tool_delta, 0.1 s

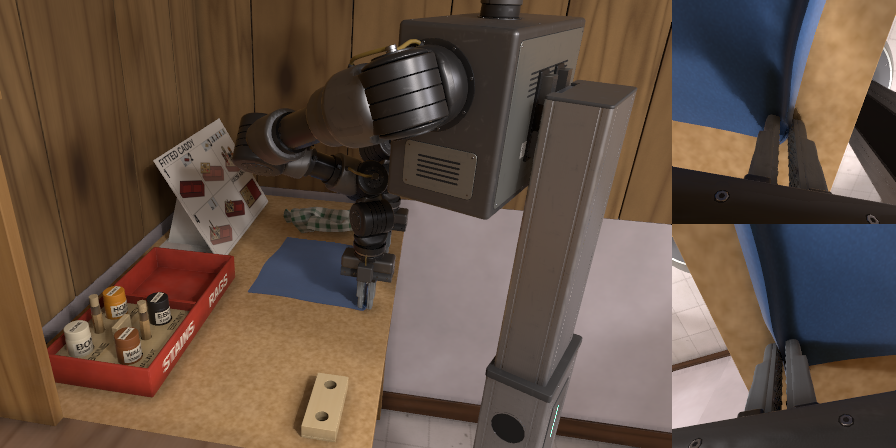R 145 670 1283, -1 100 1, -97 -1 24, 6. L 86 670 1030, -1 100 1, 97 1 -24, 10. Base. Camera 683, 1 42 91, 100 -3 0

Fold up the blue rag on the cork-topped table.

R499502504501500500495 L500498505499500500495 B500500500
